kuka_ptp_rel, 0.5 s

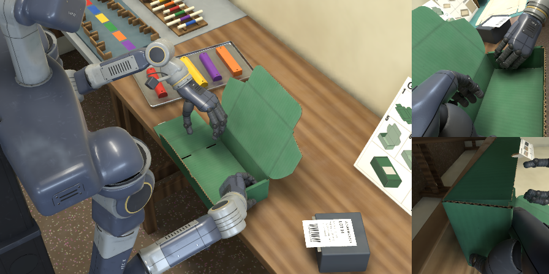R joints -14 -12 20 110 52 -62 -117, 441 -133 27, 74 0 -67, 4 100 4, 3, tips 16 37 123, 23 55 123, 4 55 124, -12 55 122, -27 56 109. L joints 53 41 -72 103 71 -74 -20, 431 68 108, -11 -24 -96, -54 83 -14, 60, tips 15 -9 125, 21 -84 125, 4 -84 125, -12 -85 122, -27 -87 109. Torso joints 595. Base. Camera -173 -942 1259, 37 61 -70, 84 -54 -3

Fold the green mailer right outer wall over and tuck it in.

R: PTP_REL {A1 0.65, A2 7.41, A3 2.32, A4 -5.87, A5 -0.12, A6 -4.71, A7 -2.83}
R: GRIP(0.0)
R: SET_middle({middle_x 0.3, middle_y -1.1, middle_z -0.8})
R: SET_little({little_x 1.2, little_y 0.2, little_z 0.8})
L: PTP_REL {A1 10.73, A2 -7.89, A3 -2.70, A4 4.72, A5 -5.82, A6 2.01, A7 10.39}
